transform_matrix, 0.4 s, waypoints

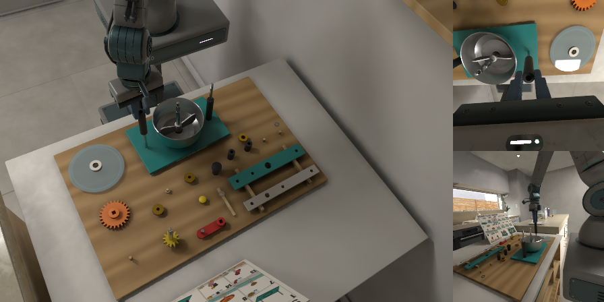R 407 -185 203, 0 0 -100, 6 -100 0, 19. Base. Camera 927 -333 954, -38 33 -87, 50 86 11
matrix: 0.998 0.057 -0.001 0.407 0.057 -0.998 -0.002 -0.185 -0.002 0.002 -1.000 0.203; gripper: 0.019
base: 0.000 0.000 0.000

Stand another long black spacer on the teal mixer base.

matrix: 0.998 0.058 0.000 0.407 0.058 -0.998 -0.001 -0.186 0.000 0.001 -1.000 0.160; gripper: 0.000
